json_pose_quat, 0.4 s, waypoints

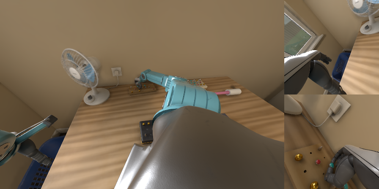R 431 -732 9, 4 -4 -100, 80 -59 6, 5, tips 18 32 106, 18 60 107, 6 43 71. L 470 -42 225, 0 0 -100, -100 0 0, 96, tips 15 12 123, 21 -106 124, 4 -106 125. Base. Head -68 42. Camera 122 -77 563, 28 -69 -67, -93 -38 0
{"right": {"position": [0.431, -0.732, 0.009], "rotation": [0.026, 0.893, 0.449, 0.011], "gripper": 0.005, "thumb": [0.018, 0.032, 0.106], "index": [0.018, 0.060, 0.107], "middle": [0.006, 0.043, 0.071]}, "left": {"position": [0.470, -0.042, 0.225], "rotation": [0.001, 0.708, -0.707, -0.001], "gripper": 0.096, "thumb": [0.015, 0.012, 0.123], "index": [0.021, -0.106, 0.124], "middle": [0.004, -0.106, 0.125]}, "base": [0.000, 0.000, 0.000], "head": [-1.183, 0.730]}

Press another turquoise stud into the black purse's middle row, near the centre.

{"right": {"position": [0.428, -0.728, 0.051], "rotation": [0.026, 0.874, 0.484, 0.015], "gripper": 0.000, "thumb": [0.019, 0.036, 0.105], "index": [0.019, 0.054, 0.105], "middle": [0.006, 0.043, 0.067]}, "left": {"position": [0.471, -0.043, 0.225], "rotation": [0.001, 0.707, -0.707, -0.002]}, "head": [-1.180, 0.731]}
